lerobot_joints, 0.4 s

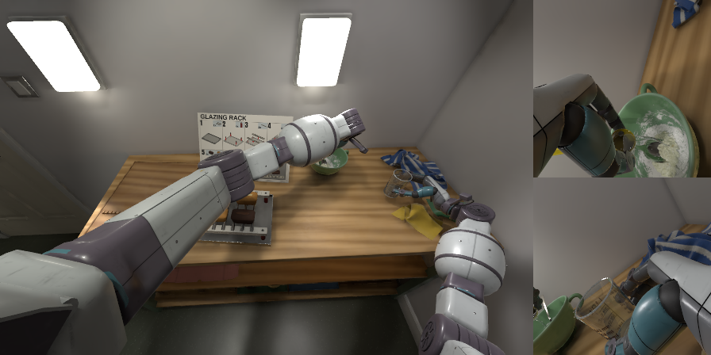R joints 29 19 24 65 79 -65 -3, 758 -435 80, 29 89 -36, 95 -30 2, 56, tips 21 18 153, 34 94 155, 9 94 154. L joints 71 -1 -68 56 19 -66 24, 876 -149 139, 19 35 -92, -89 45 -2, 16, tips 21 -32 153, 23 -82 155, 9 -56 79. Torso joints 566. Base. Camera 109 12 726, 67 12 -73, 17 -99 0
{"right_j1.pos": 28.7, "right_j2.pos": 19.4, "right_j3.pos": 23.9, "right_j4.pos": 65.3, "right_j5.pos": 78.6, "right_j6.pos": -64.6, "right_j7.pos": -2.8, "right_grip.pos": 47, "right_thumb_x.pos": 21.4, "right_thumb_y.pos": 17.7, "right_thumb_z.pos": 153.2, "right_index_x.pos": 34.1, "right_index_y.pos": 94.2, "right_index_z.pos": 154.8, "right_middle_x.pos": 9.2, "right_middle_y.pos": 93.8, "right_middle_z.pos": 154.2, "left_j1.pos": 71.0, "left_j2.pos": -1.0, "left_j3.pos": -68.4, "left_j4.pos": 55.9, "left_j5.pos": 19.5, "left_j6.pos": -66.1, "left_j7.pos": 24.1, "left_grip.pos": 14, "left_thumb_x.pos": 21.1, "left_thumb_y.pos": -32.3, "left_thumb_z.pos": 153.3, "left_index_x.pos": 22.9, "left_index_y.pos": -81.6, "left_index_z.pos": 154.8, "left_middle_x.pos": 8.9, "left_middle_y.pos": -56.1, "left_middle_z.pos": 79.0, "t1.pos": 565.8, "forward.pos": 0.0, "left.pos": 0.0, "turn_left.pos": 0.0}

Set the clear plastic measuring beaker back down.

{"right_j1.pos": 28.9, "right_j2.pos": 19.2, "right_j3.pos": 24.4, "right_j4.pos": 61.8, "right_j5.pos": 79.6, "right_j6.pos": -64.5, "right_j7.pos": -5.6, "right_grip.pos": 34, "right_thumb_x.pos": 22.6, "right_thumb_y.pos": 34.2, "right_thumb_z.pos": 151.2, "right_index_x.pos": 32.5, "right_index_y.pos": 85.3, "right_index_z.pos": 153.6, "right_middle_x.pos": 8.9, "right_middle_y.pos": 85.8, "right_middle_z.pos": 152.2, "left_j1.pos": 71.3, "left_j2.pos": 4.6, "left_j3.pos": -81.8, "left_j4.pos": 66.2, "left_j5.pos": 5.4, "left_j6.pos": -55.7, "left_j7.pos": 12.5, "left_grip.pos": 1, "left_thumb_x.pos": 22.1, "left_thumb_y.pos": -37.7, "left_thumb_z.pos": 152.4, "left_index_x.pos": 23.9, "left_index_y.pos": -76.1, "left_index_z.pos": 153.8, "left_middle_x.pos": 8.9, "left_middle_y.pos": -55.1, "left_middle_z.pos": 82.6, "t1.pos": 566.2, "forward.pos": 0.1, "left.pos": -0.1, "turn_left.pos": 0.0}
